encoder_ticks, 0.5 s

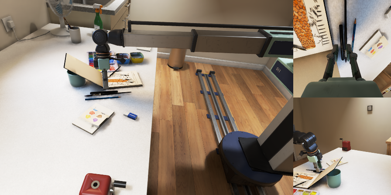R joints -1 86 281 287 18 -92 -17, 1052 91 45, -10 31 -94, -29 90 33, 22. Torso joints 593. Camera 844 788 564, -1 -77 -63, -99 -7 9
2035,3026,281,287,2256,1006,1850,22,593

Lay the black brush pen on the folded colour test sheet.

2031,3010,281,287,2255,1020,1845,18,593
